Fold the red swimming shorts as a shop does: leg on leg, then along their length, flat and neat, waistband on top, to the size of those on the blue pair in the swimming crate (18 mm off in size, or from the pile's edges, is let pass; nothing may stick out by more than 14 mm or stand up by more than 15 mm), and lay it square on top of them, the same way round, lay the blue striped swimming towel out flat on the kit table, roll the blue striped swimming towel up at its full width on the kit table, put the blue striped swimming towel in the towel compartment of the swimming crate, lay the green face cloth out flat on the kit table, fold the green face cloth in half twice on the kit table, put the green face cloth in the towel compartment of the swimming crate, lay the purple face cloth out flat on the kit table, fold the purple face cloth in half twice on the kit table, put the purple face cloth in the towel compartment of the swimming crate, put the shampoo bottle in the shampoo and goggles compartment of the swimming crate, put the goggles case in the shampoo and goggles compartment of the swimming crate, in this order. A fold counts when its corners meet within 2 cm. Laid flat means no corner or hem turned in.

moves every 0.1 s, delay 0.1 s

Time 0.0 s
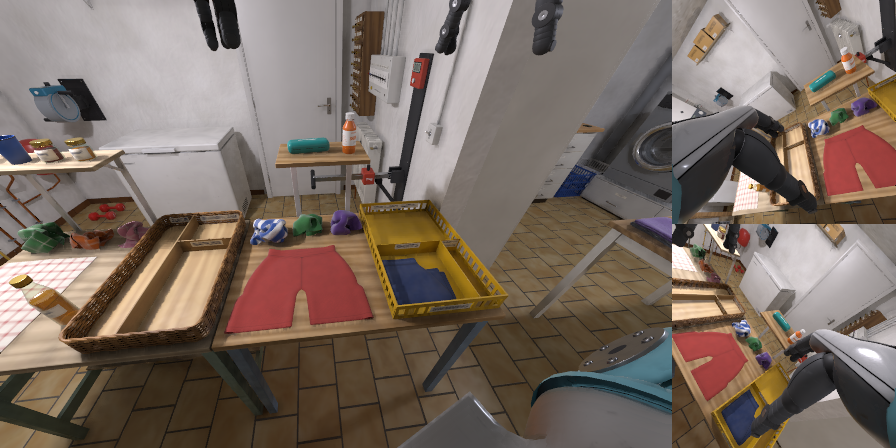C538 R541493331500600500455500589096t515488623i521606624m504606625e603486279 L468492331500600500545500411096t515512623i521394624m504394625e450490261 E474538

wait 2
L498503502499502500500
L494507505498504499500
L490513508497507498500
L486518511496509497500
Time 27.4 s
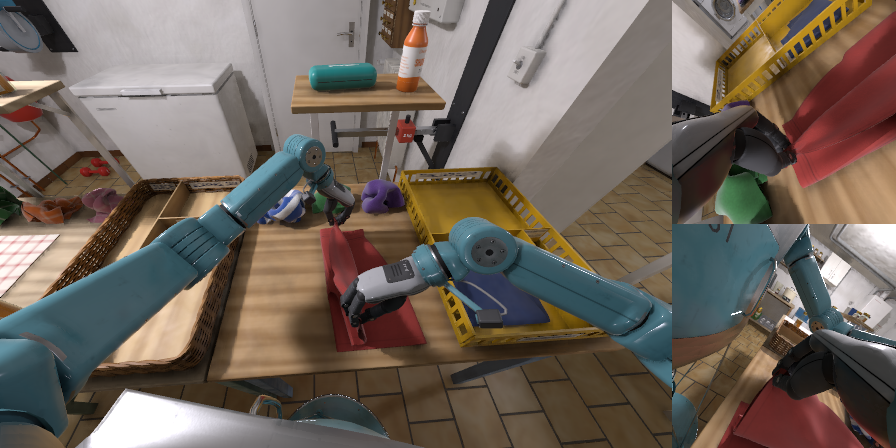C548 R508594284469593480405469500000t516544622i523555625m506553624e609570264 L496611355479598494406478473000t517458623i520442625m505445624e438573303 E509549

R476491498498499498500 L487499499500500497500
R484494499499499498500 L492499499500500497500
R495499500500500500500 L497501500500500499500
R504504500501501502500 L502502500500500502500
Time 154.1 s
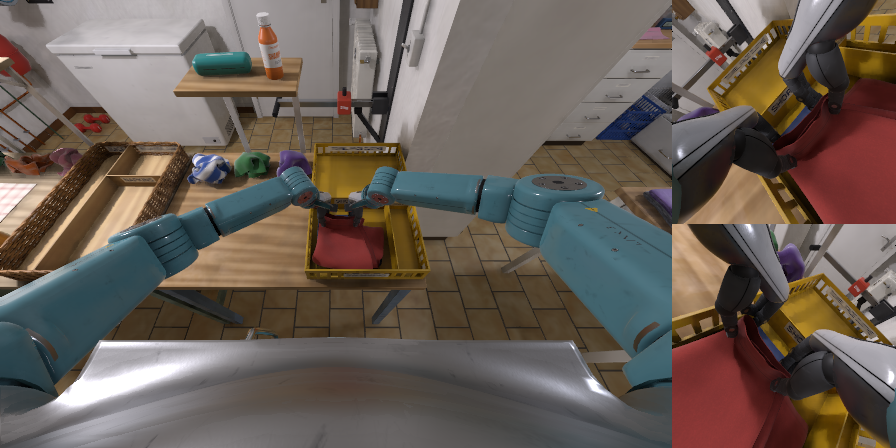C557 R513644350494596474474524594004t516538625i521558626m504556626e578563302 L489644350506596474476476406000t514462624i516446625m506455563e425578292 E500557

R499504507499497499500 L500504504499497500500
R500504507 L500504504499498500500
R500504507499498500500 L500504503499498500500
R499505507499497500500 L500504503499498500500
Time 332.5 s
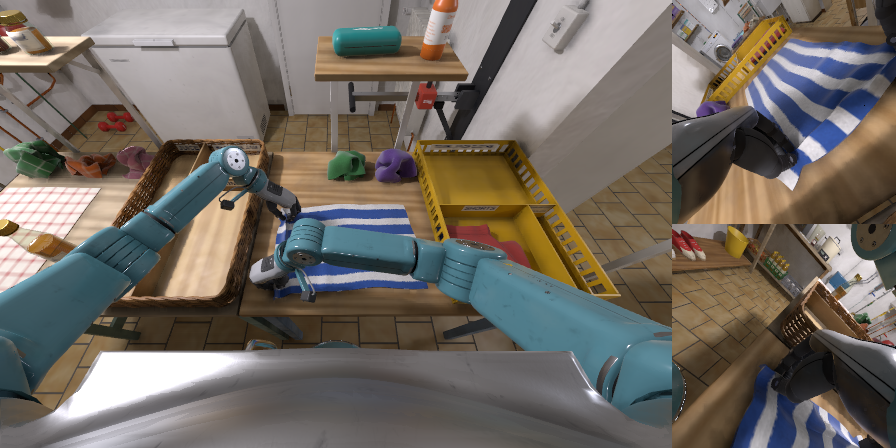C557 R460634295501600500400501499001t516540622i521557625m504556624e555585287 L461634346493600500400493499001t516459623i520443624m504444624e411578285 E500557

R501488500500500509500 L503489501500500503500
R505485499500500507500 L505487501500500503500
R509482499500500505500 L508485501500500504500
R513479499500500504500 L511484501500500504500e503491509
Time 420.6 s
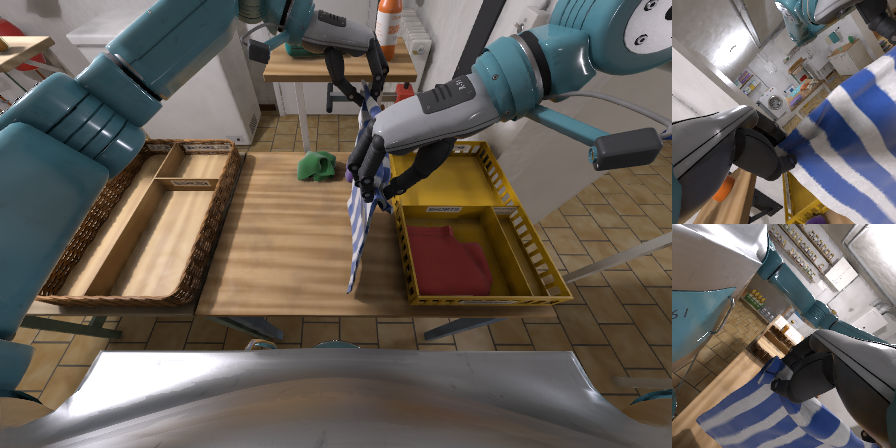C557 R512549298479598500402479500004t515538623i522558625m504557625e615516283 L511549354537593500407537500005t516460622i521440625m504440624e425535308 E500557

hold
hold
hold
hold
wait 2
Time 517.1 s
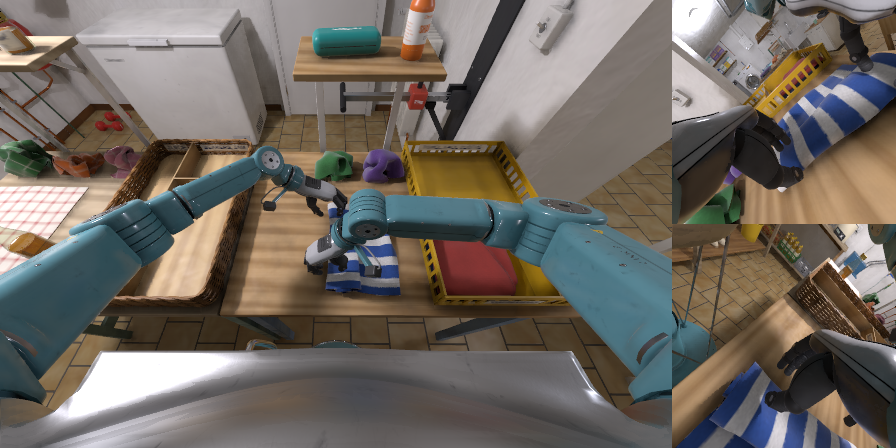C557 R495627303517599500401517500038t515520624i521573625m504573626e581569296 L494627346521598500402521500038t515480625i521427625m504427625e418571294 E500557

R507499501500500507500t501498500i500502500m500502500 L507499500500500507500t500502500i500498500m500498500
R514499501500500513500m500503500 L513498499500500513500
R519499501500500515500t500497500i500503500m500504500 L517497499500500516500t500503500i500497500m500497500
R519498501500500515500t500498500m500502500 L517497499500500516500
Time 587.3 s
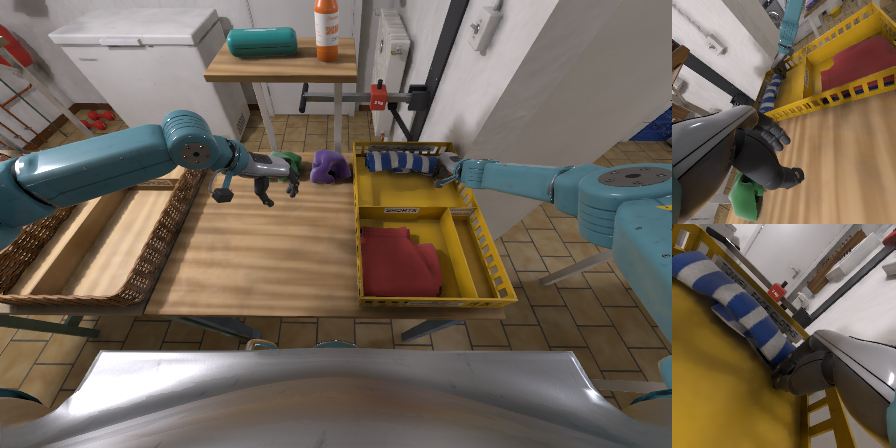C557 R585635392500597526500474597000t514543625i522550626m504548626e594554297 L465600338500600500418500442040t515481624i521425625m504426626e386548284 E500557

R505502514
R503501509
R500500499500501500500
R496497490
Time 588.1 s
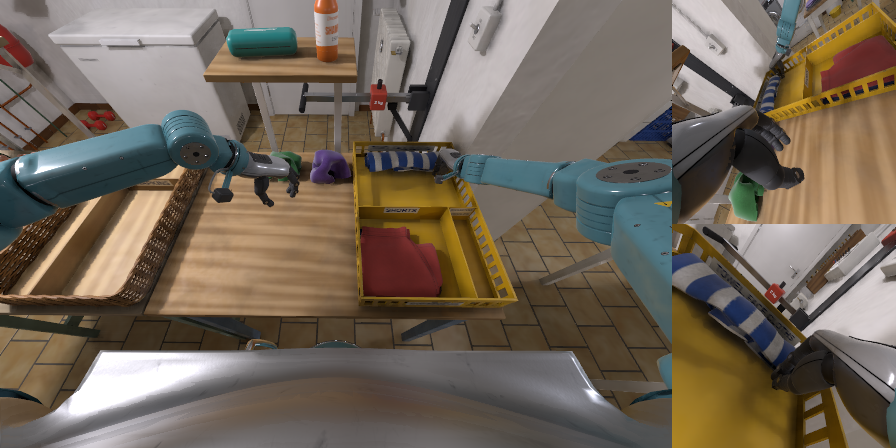C557 R584633391500597526501474597000t514542625i522549625m504547626e597553296 L465600338500600500418500442040t515481624i521425625m504426626e386548284 E500557

R490482475496499500500t501502499i499500499m500503499
R491481476495500500500t501493499i500508500m500511500
R492480476495500501500t501499499i500505501m500504500
R493478476495500501500t501495500i500507500m500507501
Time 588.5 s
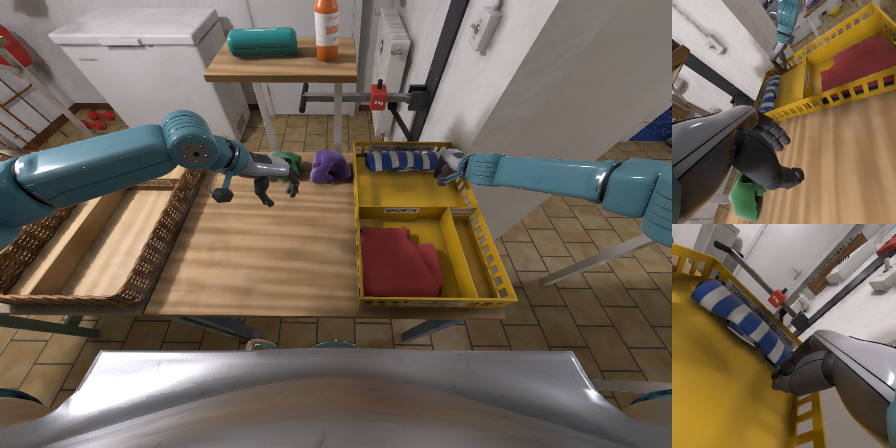C557 R579623379500598522500478598000t515540624i521553626m504554625e610543289 L465600338500600500418500442040t515481624i521425625m504426626e386548284 E500557

R493476477495500500500t500498500i500503499m501502500
R493473478495500500500t500492500i500507499m500507500
R494476480496500500500t500488500i500511500m500511500
R497486488497500500500t500484500i500516500m500516500
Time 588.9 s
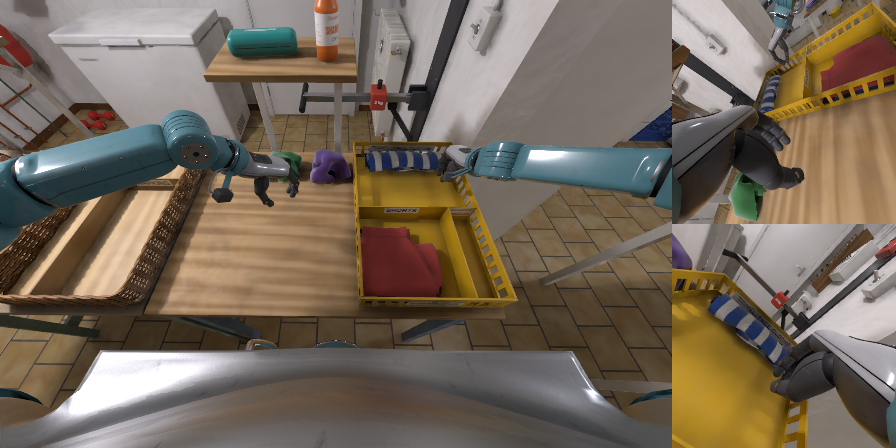C557 R577613370500599516500484599007t515536624i522558625m504558625e615536285 L465600338500600500418500442040t515481624i521425625m504426626e386548284 E500557

Rt500486500i500513500m500513500
hold
Rt500496500
hold
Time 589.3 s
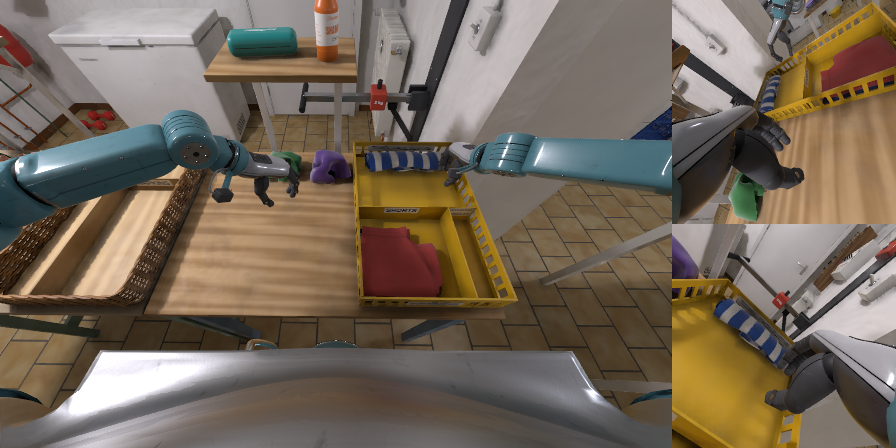C557 R576610367500599514500486599040t515519624i522574625m504574625e616534284 L465600338500600500418500442040t515481624i521425625m504426626e386548284 E500557

hold
B500505500
B500517500
B500532499
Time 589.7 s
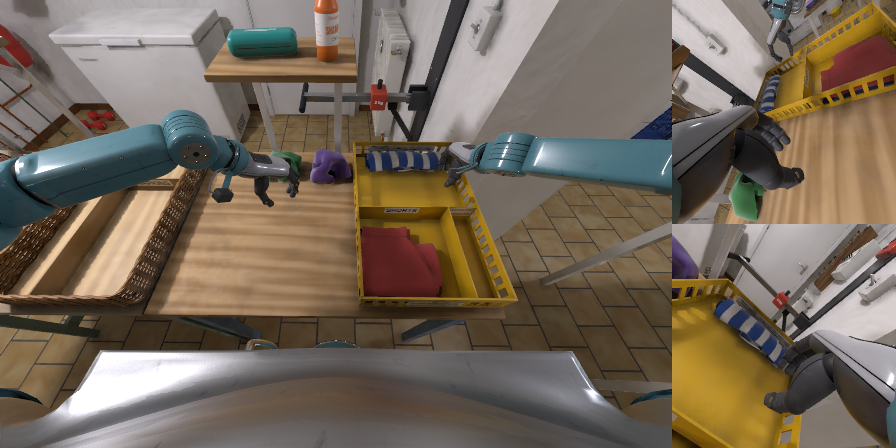C557 R576610367500599514500486599042t515518624i522575625m504575625e616534284 L465600338500600500418500442040t515481624i521425625m504426626e385548284 E500557

B500544499
B499553499
B499558499
B499558498
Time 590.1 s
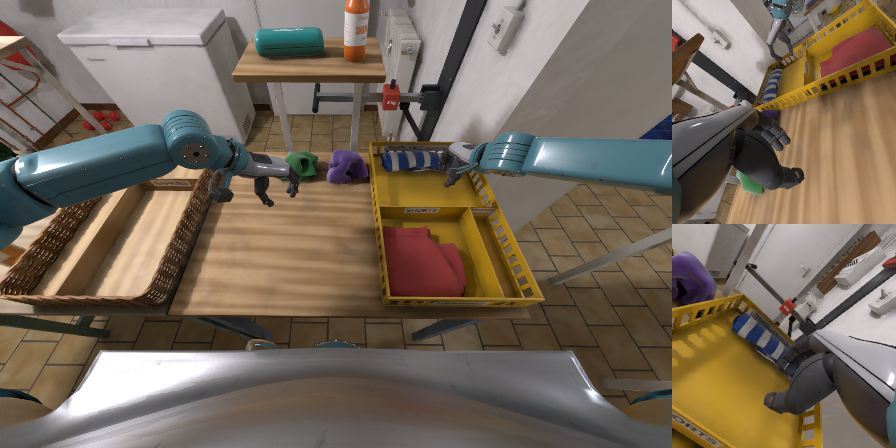C557 R576610367500599514500486599042t515518624i522575625m504575625e616534284 L465600338500600500418500442040t515481624i521425625m504426626e385548284 E500557

B500554499
B500545499
B500533499
B500519499
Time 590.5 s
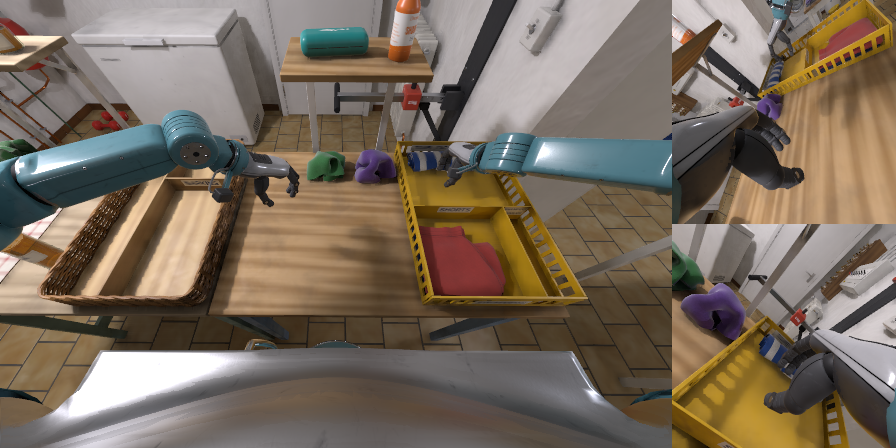C557 R576610367501599514500486599042t515518624i522575625m504575625e616534284 L465600338500600500418500442040t515481624i521425625m504426626e385548284 E500557

hold
hold
hold
hold
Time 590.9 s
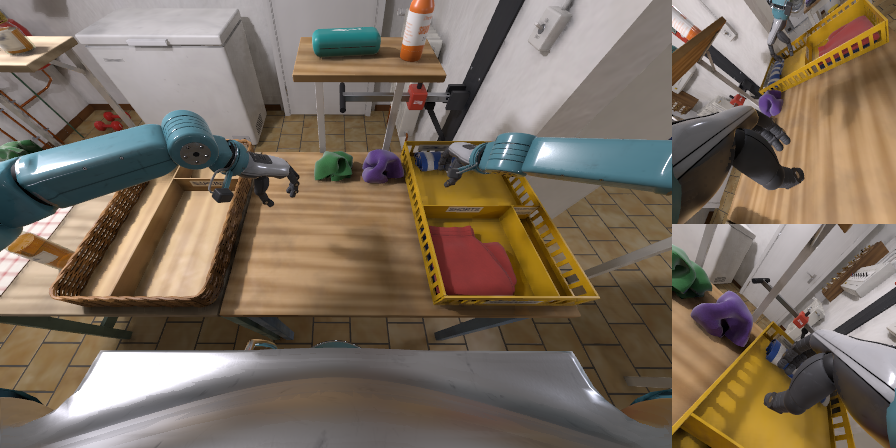C557 R576610367500599514500486599042t515518624i522575625m504575625e616534284 L465600338500600500418500442040t515481624i521425625m504426626e385548284 E500557

hold
hold
hold
R488496496501495500500
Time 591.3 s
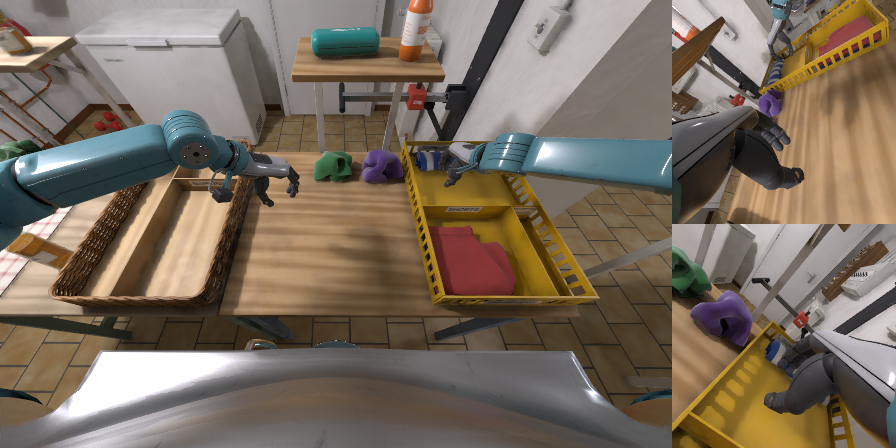C557 R576610367500599514500486599042t515518624i522575625m504575625e616534284 L465600338500600500418500442040t515481624i521425625m504426626e386548284 E500557

R476492491503490500500
R471491490503488501500
R470494491503488501500
R469496493503488501500
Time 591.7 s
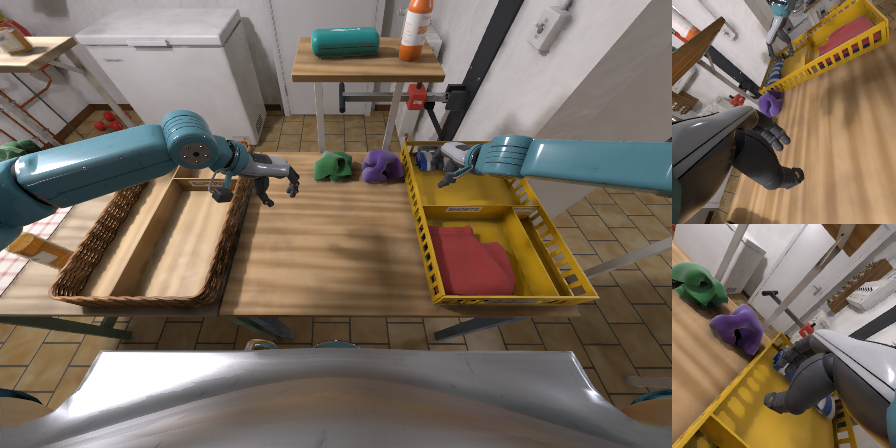C557 R568607364498599517489483598042t515518624i522575625m504575625e617534283 L465600338500600500418500442040t515481624i521425625m504426626e386548284 E500557

R469498494503488501500e495500506
R468500495505488502500
R467502497506488503500
R467505497507488503500
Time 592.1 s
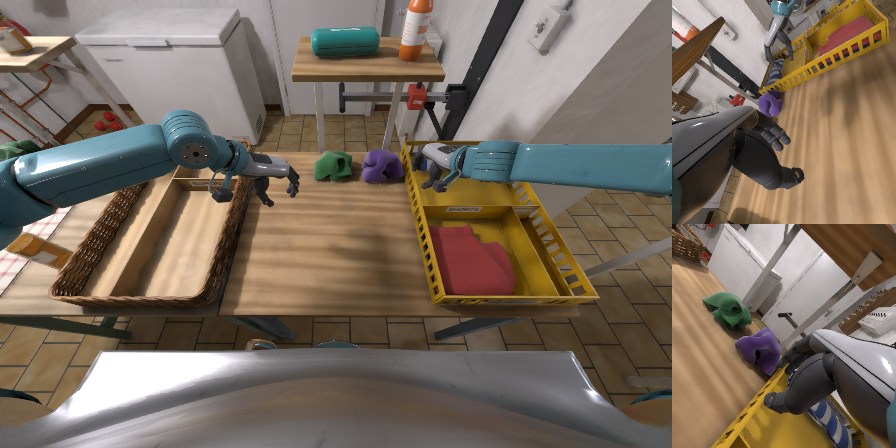C557 R554606362493597522472477593042t515518624i522575625m504575625e615535285 L465600338500600500418500442040t515481624i521425625m504426626e386548284 E500557

R467506497507488503500
R466509497507488504500
R466511498507488504500
R465514499507488504500
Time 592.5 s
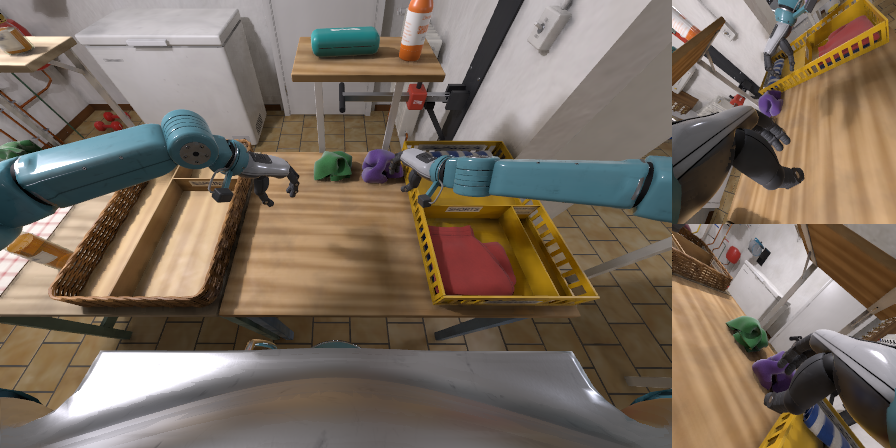C557 R540609361484594529458467584042t515518624i522575625m504575625e612542287 L465600338500600500418500442040t515481624i521425625m504426626e386548284 E500557

R467514499507489503500e485524506
R479509499
R492503500502498501500
hold
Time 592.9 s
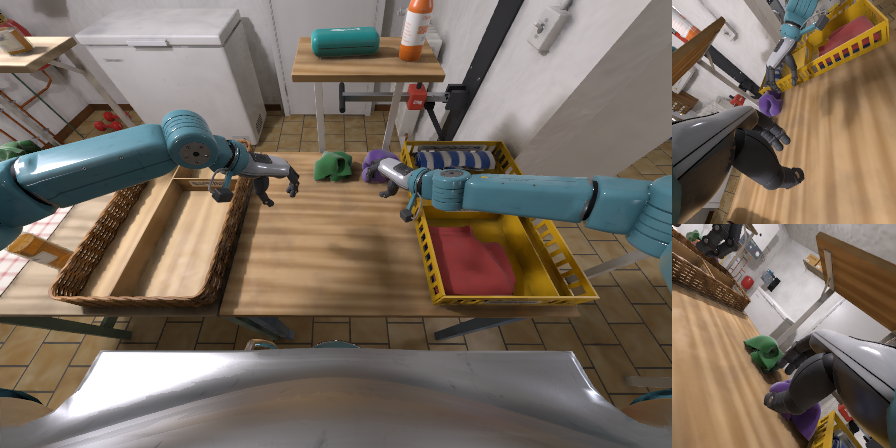C557 R527614360476591534448458574042t515518624i522575625m504575625e607551290 L465600338500600500418500442040t515481624i521425625m504426626e386548284 E500557

R501500500
hold
hold
R500499500
R501499501
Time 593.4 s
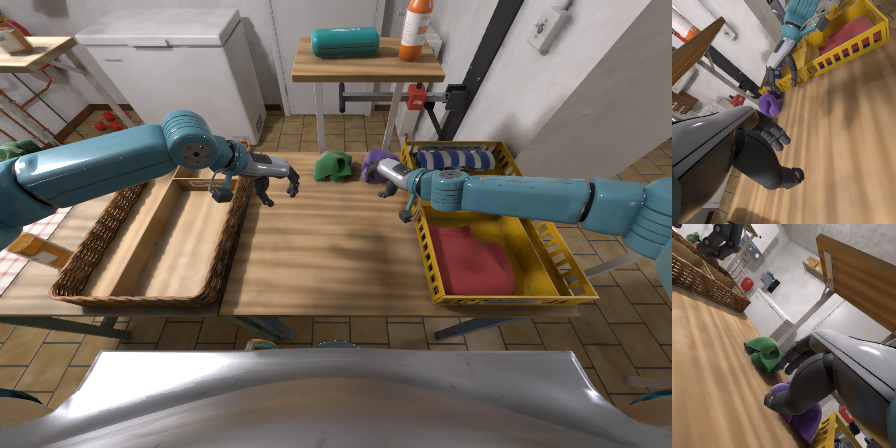C557 R527614361476591535448458574042t515518624i522575625m504575625e607552289 L465600338500600500418500442040t515481624i521425625m504426626e386548284 E500557

hold
R500500500
hold
hold
R504497499499499500500 L506505507503496497500t500499500i500501500m500501500
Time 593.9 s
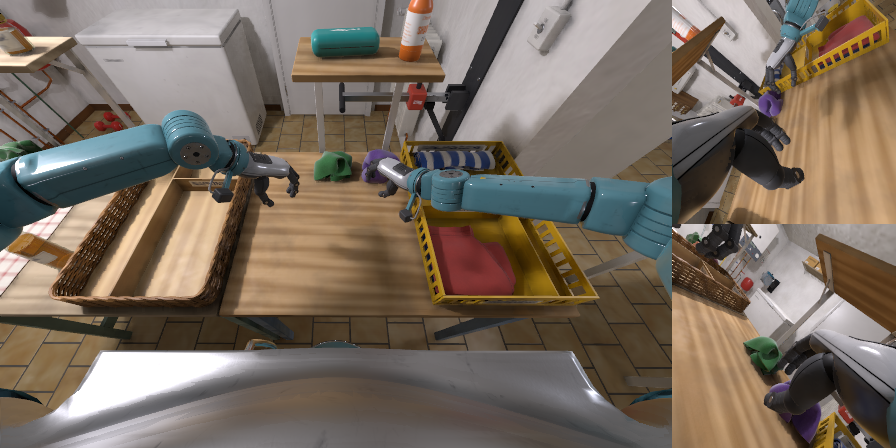C557 R527614361476591535448458574042t515518624i522575625m504575625e607552289 L465600338500600500418500442040t515481624i521425625m504426626e386548284 E500557

R507495499499498499500 L512510514506491494500t500498500i500502500
R509494499498498499500 L515513517508489493500t500496499i500503499m500502499
R509494498498498499500 L515513517508489493500t500498500i500502500m500502500
R509494498498498499500 L515513516508489492500t500497500
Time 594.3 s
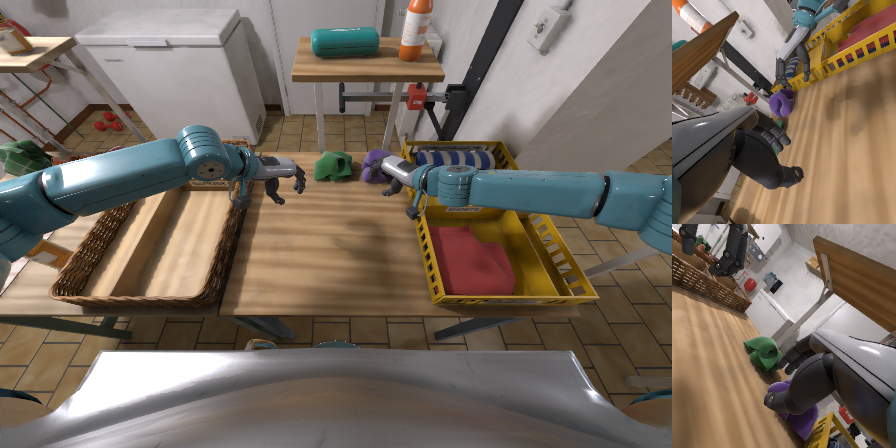C557 R530612360476591532445460573042t515518624i522575625m504575625e608548289 L470604344507599509426511433036t515478624i521428625m504427625e388552285 E500557

R509494498498498499500 L515513516508489492500t500494499i500504500m500502500
R509494499499498498500 L515513516508490493500t500499500i500501500m500501500
R509494499499498498500 L515514516508490493500t500496499i500503499m500503499
R509494498498498499500 L515514516508489493500t500502501i500500501m500501500
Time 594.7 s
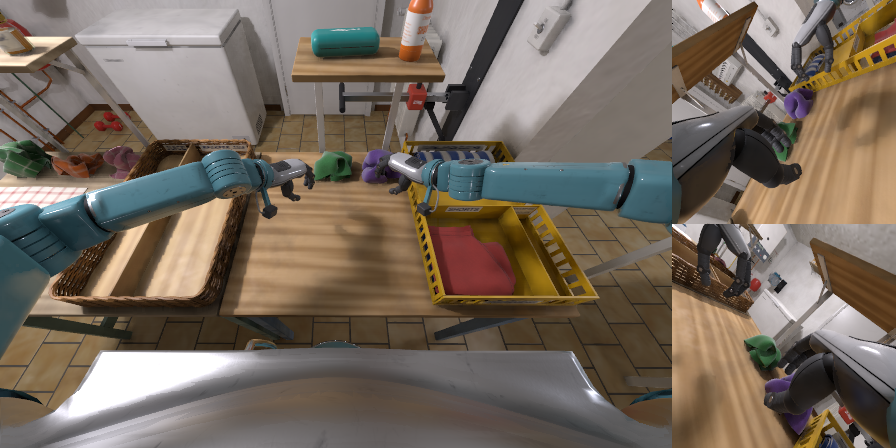C557 R533609359477593530442462573042t515518624i522575625m504575625e611543289 L477610351515597521439526425030t516475624i521430625m504429625e392562284 E500557

R509494498498498499500 L514514516508489493500t500498500i500502500m500501500
R508494498498498499500 L515515515509489494500t499501501i500500501m500501501
R508495499498498499500 L516516515510488495500t500497500i500502500m500501500
R505497499499499499500 L517517515511488496500t500492499i500505499m500503499
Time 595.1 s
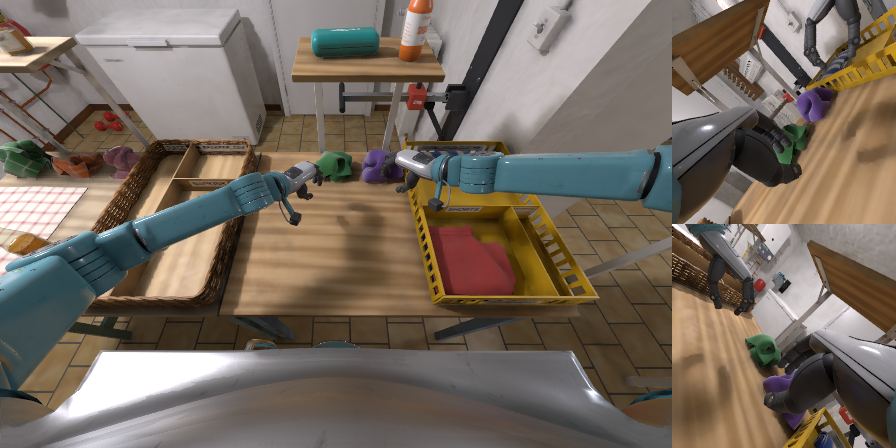C557 R537607358477594527440465572042t515518624i522575625m504575625e612537288 L483616358520591535455540420028t515475624i521431626m504431626e401575282 E500557

L518518515511488497500t500499500i500502500m500501500
R500500500 L518518515511488497500t500497499i500503499m500502499e540530486
L517517515511488497500t500501500i500501500m500501500
L515517515511489497500i500501500m501500500
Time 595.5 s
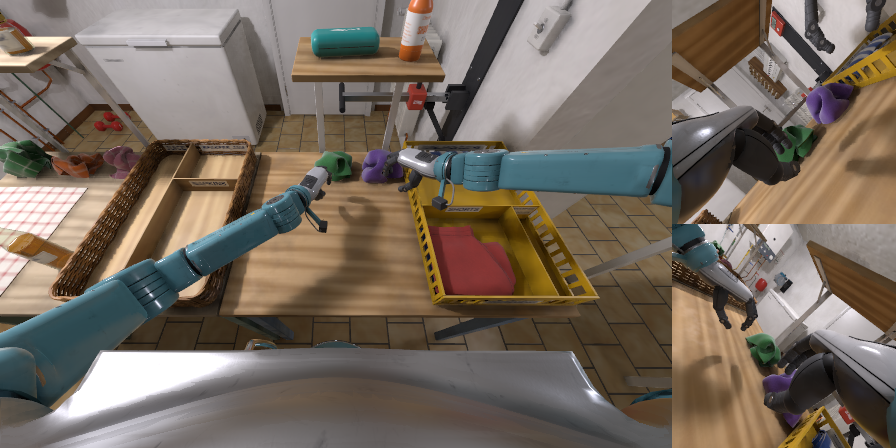C557 R538606358478594526439466572042t515518624i522575625m504575625e612535288 L490622366517584552471554421021t515470624i521435625m504433625e416589276 E500557

L514516514510489497500t500496499i500503499m500501500
L512515514510488496500t500499501i500502501m500504501
L511513514510489497500i500501501
L509511514506493498500t500501500i500499500m499500500
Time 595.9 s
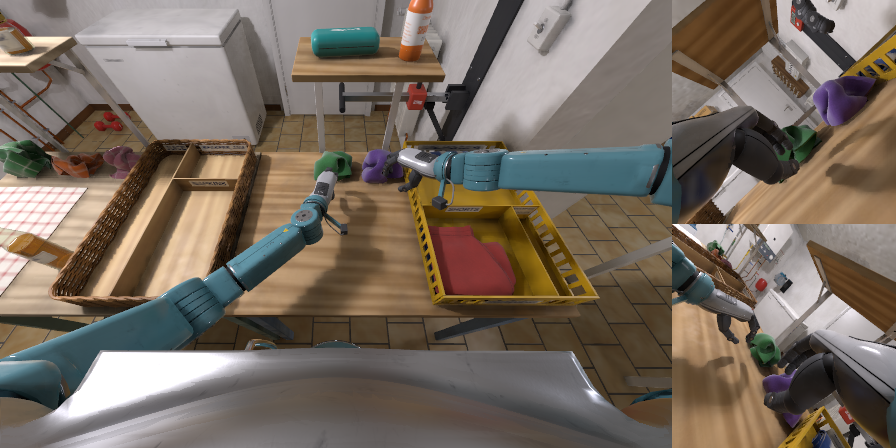C557 R538606358478594526439466572042t515518624i522575625m504575625e612535288 L496629372511575565487566426018t515469624i521437625m504435625e435597271 E500557

L507507515t500492498i500506498m500503499
L505505516t500499500i500501500m500501500
L504505515t500501501i500499501
L502503509t500504501e504491512
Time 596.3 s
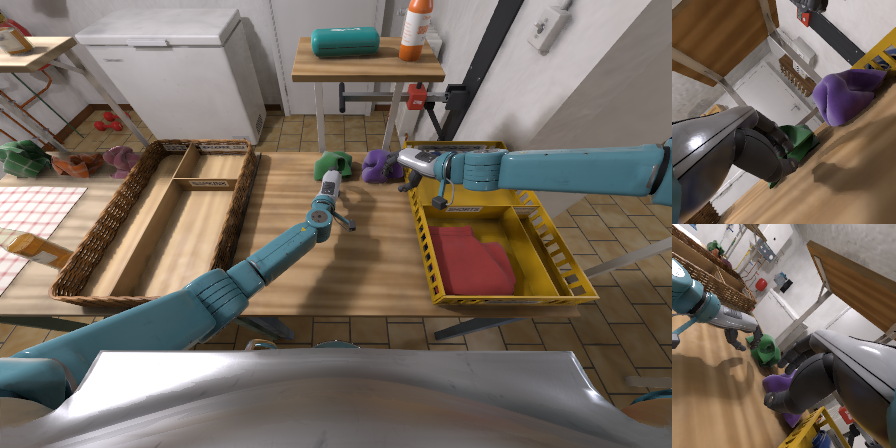C557 R538606358478594526439466572042t515518624i522575625m504575625e612535288 L498632379509572569491569429013t515466624i521439625m504437625e446595274 E500557

Li500499500e499496506
hold
hold
L502500511
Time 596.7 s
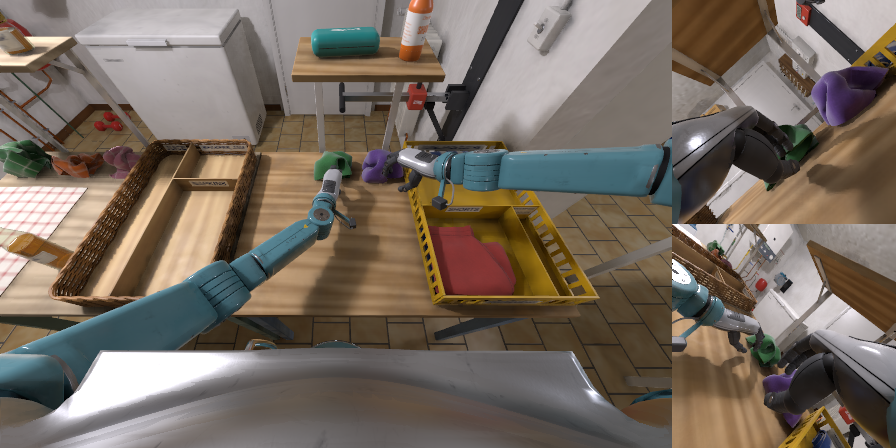C557 R538606358478594526439466572042t515518624i522575625m504575625e612535288 L499632380509572569491569428017t515469624i521438625m504437626e447592277 E500557

L504500521e514480522
L504500522e517475525
L502500518e518477520
L502500512e517482514
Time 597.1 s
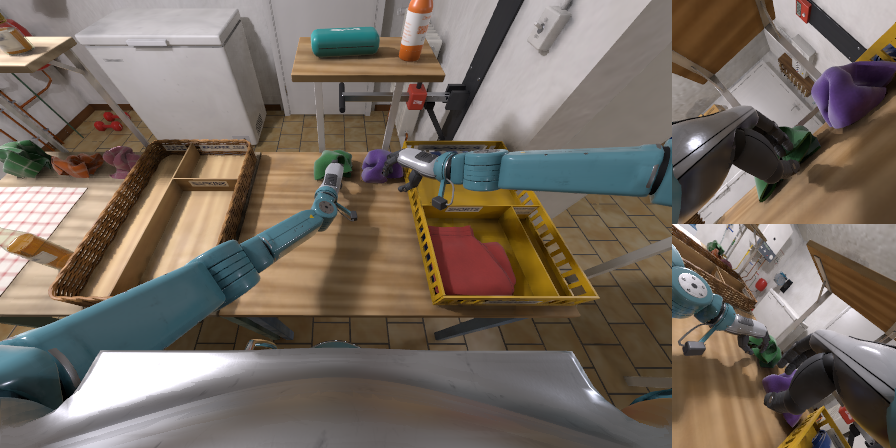C557 R538606358478594526439466572042t515518624i522575625m504575625e612535288 L500632389509572569491569429017t515469624i521438625m504437625e454584286 E500557

L501500508
L501500505
hold
hold
